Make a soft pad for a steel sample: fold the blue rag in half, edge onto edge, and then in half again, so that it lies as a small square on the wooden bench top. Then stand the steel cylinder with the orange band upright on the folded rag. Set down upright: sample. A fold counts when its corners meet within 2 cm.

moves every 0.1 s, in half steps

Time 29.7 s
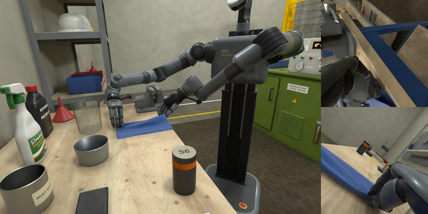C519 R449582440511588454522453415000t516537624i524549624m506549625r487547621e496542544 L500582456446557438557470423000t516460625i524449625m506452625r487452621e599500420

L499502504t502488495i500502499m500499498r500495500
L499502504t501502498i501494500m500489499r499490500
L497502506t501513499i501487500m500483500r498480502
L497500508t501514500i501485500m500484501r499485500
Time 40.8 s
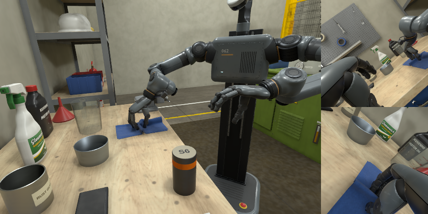C519 R473583434500600499405500469016t517526623i525558625m506559624r486558621e492536534 L551553388443582496582558506084t517504624i528403625m506403625r483403621e685516404

Rt500505500i500495500m500496500r500494500
Rt500504500i500495500m500496500r500494500
Rt500505500i500495500m500495500r501494500
Rt500505500i500495500m500495500r500495500
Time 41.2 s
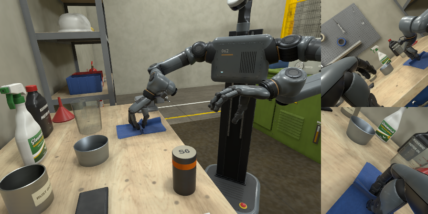C519 R472583434499600499405499469006t517531623i524553625m506554624r487551621e492536534 L551553388443582496582558506084t517504624i528403625m506403625r483403621e685516404

Rt500505500i500495499m500495500
Rt500506500m500495500
Rt500503500i500498500m500498500
Rt502514496i499492497m500497498
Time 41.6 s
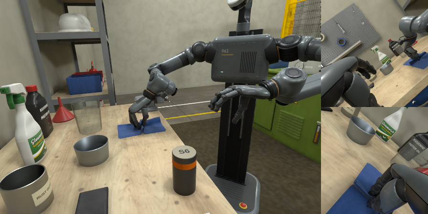C519 R472583434499600499405499469000t516533624i524550625m506550625r487547621e492536534 L551553388443582496582558506084t517504624i528403625m506403625r483403621e685516404

R498504502t503527490i499484493m500493496
R496488501t505536483i498479490m500489494
R494466501
R492440501500500500500
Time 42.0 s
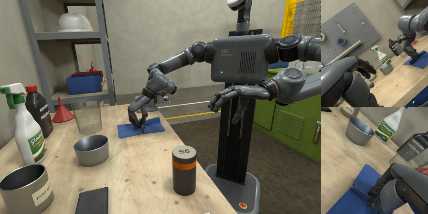C519 R472580434500600500405500469000t516534624i524548624m506549625r487547621e492535534 L551553388443582496582557506084t517504624i528403625m506403625r483403621e685516404

R492428499
R492424497e489468492
R492428490t505535483m500489494
R488434475
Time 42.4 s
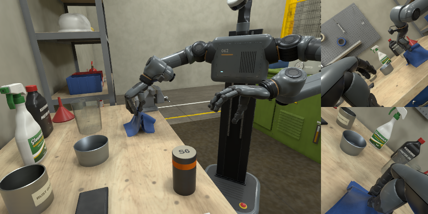C519 R470564433500600500405500469000t516535624i524548624m506549625r487547621e490529532 L551553388443582496582558506084t517504624i528403625m506403625r483403621e685516404

R487446459
R488460443
R488474433
R487480428
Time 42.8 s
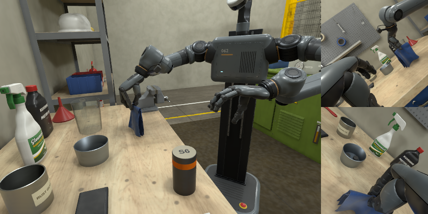C519 R467555422500600500405500469000t515535624i524548624m506549625r487547621e489528519 L551553388443582496582557506084t517504624i528403625m506403625r483403621e685516404

R487482428
R488484431
R491486439
R491488450
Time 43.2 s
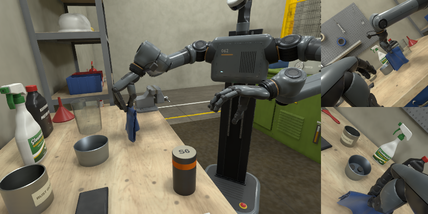C519 R465552407500600501405501469000t515535624i524548624m506549625r487547621e492526504 L551553388443582496582557506084t517504624i528403625m506403625r483403621e685516404

R494492466e507488473
hold
hold
R500500502
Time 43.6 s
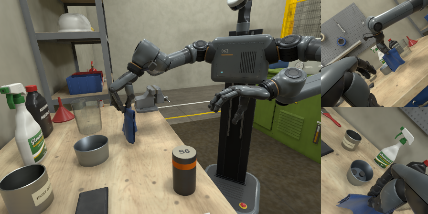C519 R464551403500600500405500469000t515535624i524548624m506549625r487547621e493524500 L551553388443582496582557506084t517504624i528403625m506403625r483403621e685516404

hold
hold
hold
hold
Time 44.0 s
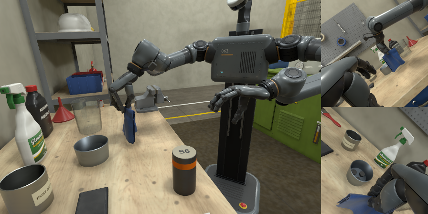C519 R464551403500600500405500469000t515535624i524548624m506549625r487547621e493524500 L551553388443582496582557506084t517504624i528403625m506403625r483403621e685516404

hold
hold
hold
hold
hold
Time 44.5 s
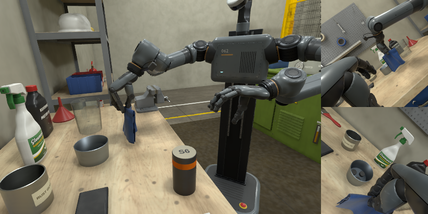C519 R464551403500600500405500469000t515535624i524549624m506549625r487547621e493525500 L551553388443582496582557506084t517504624i528403625m506403625r483403621e685516404

hold
hold
R506512501497500506500
R514524503496500511500
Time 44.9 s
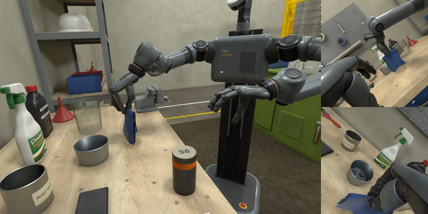C519 R464552403497600499405497469000t515535624i524549624m506549625r487547621e493525500 L551553388443582496582557506084t517504624i528403625m506403625r483403621e685516404

R521534508495500515500
R529536509495500517500
R537538509495500515500
R541536510495500515500
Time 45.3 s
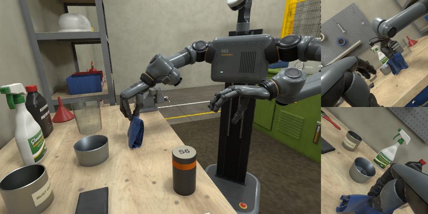C519 R471560405485599495406484470000t515535624i524549624m506549625r487547621e493530504 L551553388443582496582557506084t517504624i528403625m506403625r483403621e685516404

R543534510495500515500
R541534512495500513500t506535484
R539534511498500512500
R539534511497500514500
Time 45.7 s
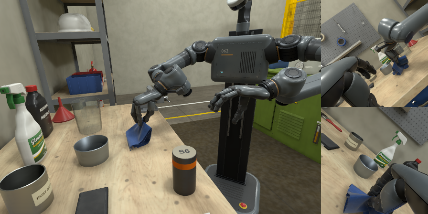C519 R479567407475596492408474470000t515535624i524549624m506549625r487547621e494536507 L551553388443582496582557506084t517504624i528403625m506403625r483403621e685516404

R539536511495500513500e505516505
R539536511496500511500
R539534511498500512500
R541534510497500514500
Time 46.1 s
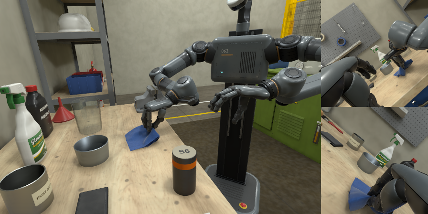C519 R487574409466593489411464471000t515536624i524549624m506549625r487547621e496540508 L551553388443582496582557506084t517504624i528403625m506403625r483403621e685516404

R539534509495500515500
R537534509495500515500
R498498500500500500500
hold
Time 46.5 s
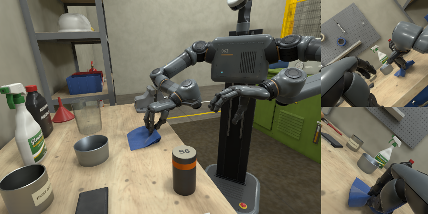C519 R488575409462592488413460472000t515536624i524549624m506549625r487547621e497541508 L551553388443582496582558506084t517504624i528403625m506403625r483403621e685516404

hold
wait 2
R500500500
Re494488497
Re491480496
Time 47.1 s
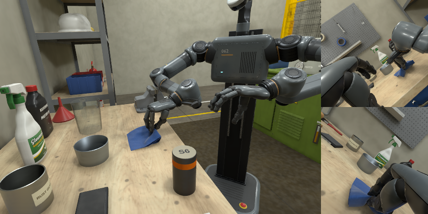C519 R489575409462592488412461472000t515536624i524549624m506549625r487547621e496540507 L551553388443582496582557506084t517504624i528403625m506403625r483403621e685516404

R496498499
hold
hold
hold
hold
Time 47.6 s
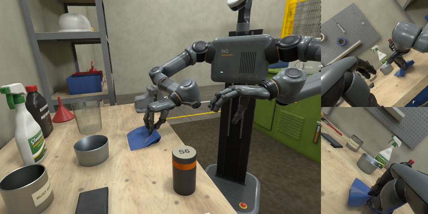C519 R488575409462592488412461472000t515536624i524549624m506549625r487547621e495538507 L551553388443582496582557506084t517504624i528403625m506403625r483403621e685516404

R500500500e496490497
Re487466494
Re480444488
Re480434486
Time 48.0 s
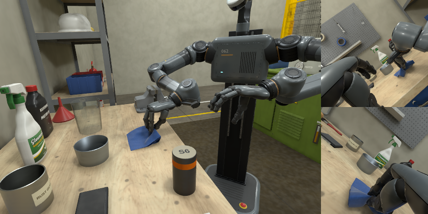C519 R488575409462592488413460472000t515536624i524549624m506549625r487547621e493532506 L551553388443582496582557506084t517504624i528403625m506403625r483403621e685516404

Re484434487
R498498502e488436486
Re493438482
Re498442479
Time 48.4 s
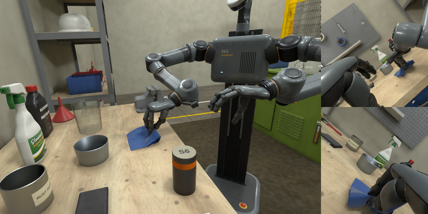C519 R488575409462592488413460472000t515536624i524549624m506549625r487547621e490518502 L551553388443582496582557506084t517504624i528403625m506403625r483403621e685516404

hold
hold
hold
hold
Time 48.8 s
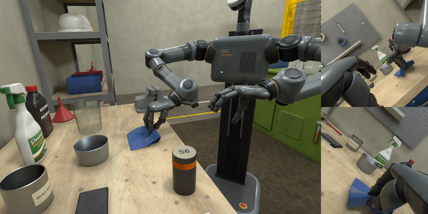C519 R488575409463592488412461472000t515536624i524549624m506549625r487547621e490514501 L551553388443582496582557506084t517504624i528403625m506403625r483403621e685516404

R509508504500500502500
R519518506497500506500e504506491
R527524507496500509500
R528524505496500511500
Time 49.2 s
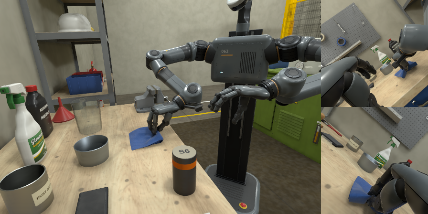C519 R492578410458590486415456473000t515536624i524549624m506550625r487547621e491516499 L551553388443582496582557506084t517504624i528403625m506403625r483403621e685516404

R528524505495500513500
R525522507495500517500
R517514505495500515500
R509508504498500512500
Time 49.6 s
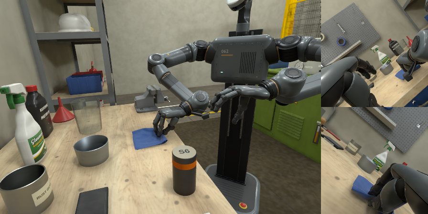C519 R496582411449584483420446475000t515536624i524549625m506550625r487547621e494521495 L551553388443582496582557506084t517504624i528403625m506403625r483403621e685516404

R504504501499500508500
hold
hold
R500500500t506533485i498480490m500489494r500501500 L499500492506496503500t500502500i500498500m500498500r500498500
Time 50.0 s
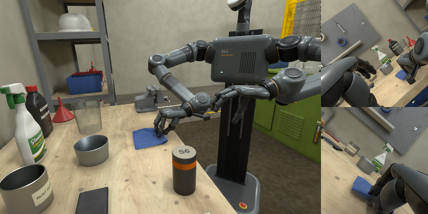C519 R497582411446583483421444475000t515536624i524549625m506550625r487547621e494521495 L551553388442582496581558507084t517504624i528403625m506403625r483403621e685516404

R500496500t503519493i500494497m500501499r499510502 L499502482513492506500
R498494500t502489501i502522503m500526502r498527503 L499504471521488508500
R498490500t501467500i504541501m500537501r496543500 L498502465526484511500
R500490502t501460500i504540499m500537499r497533498 L499502463528482511500
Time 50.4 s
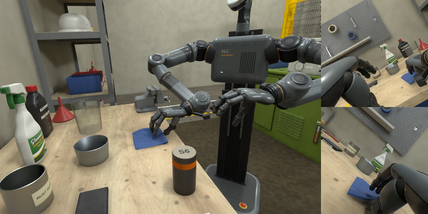C519 R496580411446583483421444475039t517523624i526578627m506579627r484582624e494521495 L551553382437578503576561525088t517506624i528401625m506401625r483401621e685522405

R500492502t500470499i502523497m500521497 L499504463528482511500
R502500502t500475498i501508498m500509498r499506498 L497506461528482513500
R500504500t499478498 L497506459530482514500
R492498497t499478497 L497506459528482513500
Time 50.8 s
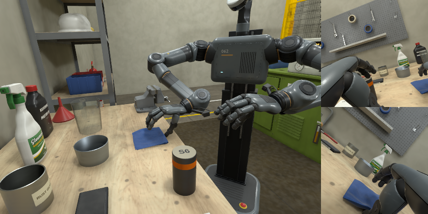C519 R496578411446583482421444475070t517507624i528593625m506593625r483592621e493520495 L550554373429570511565559547088t517506624i528401625m506401625r483401621e684531408

R485488495t499479497r500501500 L497504461528482511500
R479480494t499482497 L499506461528482511500
R475474493500500498500e492474509 L499504463528482513500
R475464491503498492500t500505501 L499504463530480514500
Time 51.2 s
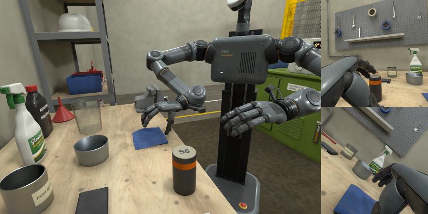C519 R491573410448584483420445474089t516487621i528593625m506593625r483593621e492516497 L549555365421559515552552567088t517506624i528401625m506401625r483401621e682540410

R476454487507494485500t501512502 L499504463530480512500
R475444483508490477500t501512502 L497504463528482511500
R471432478509486473500t500507501 L497504463528482513500
R476428473512484470500 L494506464528482513500
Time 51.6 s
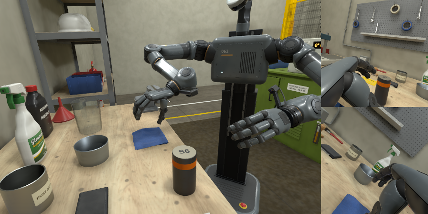C519 R486560406464592486415461464077t517500623i528593625m506593625r483593621e489508503 L549555357414548516537539584088t517506624i528401625m506401625r483401621e677548413

R485430471512484470500e497448516 L494508468528482513500
R504436466511480474500 L490508468528480511500
R524440460512474478500 L483510468530480512500
R539448456514472480500 L470516466530482514500
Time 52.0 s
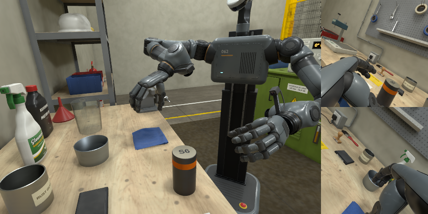C519 R489547398484598491417482447076t517500623i528593625m506593625r483593621e489499504 L546557350408536513522522595088t517506624i528401625m506401625r483401621e669557418

R549454454512472482500 L454522463528482513500
R549458454511472484500 L443524465526482511500
R544462459511474486500 L444524473525484509500
R536468468508480487500 L454518483519488508500
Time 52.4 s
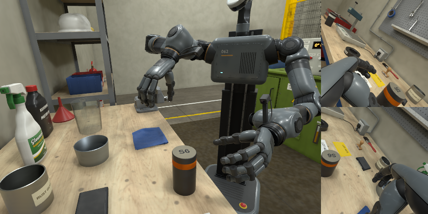C519 R500539389497600498428497430076t517500623i528593625m506593625r483593621e492495497 L534562343404526509510504599088t517506624i528401625m506401625r483401621e651563422

R526478478506488491500 L467512490511490504500
R514488490503494496500 L485504495506494503500
hold
L500500500
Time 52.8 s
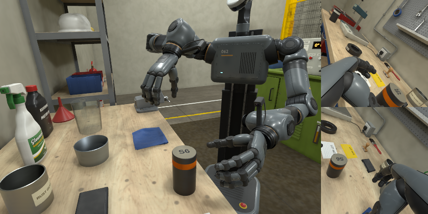C519 R502537387500600500431500427076t517500623i528593625m506593625r483593621e494494494 L531563342403524506506500600088t517506624i528401625m506401625r483401621e644565424

hold
L498500500r500501500
L486508501t500496501i500503501m500501500
L471516503t500499500i500501500
L457524502t500497500i500502500
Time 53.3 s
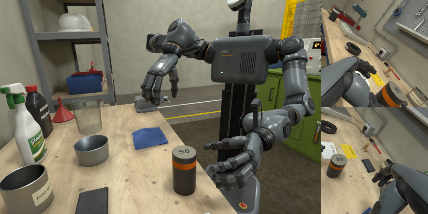C519 R502537387500600500431500427076t517500623i528593625m506593625r483593621e494494494 L528565342403524506506500600085t517503624i528403625m506402625r483402621e641564425

L447530502t500494501i500503500m500502500
L442534504t500501500i500499500m500501500
L444532504t500503499m500499500
L455524504t500504499m500499500
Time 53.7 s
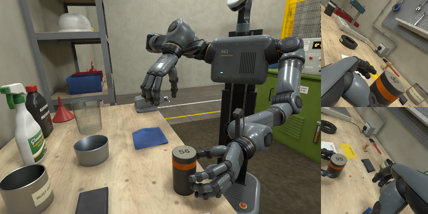C519 R502537387500600500431500428076t517500623i528593625m506593625r483593621e494494494 L516572342403524507507500600084t517503624i528403625m506403625r483402621e628561426

L464516506
L469512504
L469510500
L469508500
